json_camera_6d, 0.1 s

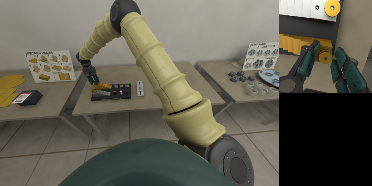R -406 -101 844, 0 67 74, -100 -6 6, 37. Base. Head -28 47. Camera 654, 0 -68 -73
{"arm": {"position": [-0.406, -0.101, 0.844], "rotation": [-0.083, 0.736, -0.672, -0.997, -0.061, 0.057], "gripper": 0.037}, "base": [0.000, 0.000, 0.000], "head": [-0.488, 0.824]}

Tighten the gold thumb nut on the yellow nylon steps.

{"arm": {"position": [-0.406, -0.101, 0.845], "rotation": [0.402, 0.677, -0.617, -0.916, 0.295, -0.273], "gripper": 0.037}, "base": [0.000, 0.000, 0.000], "head": [-0.487, 0.824]}
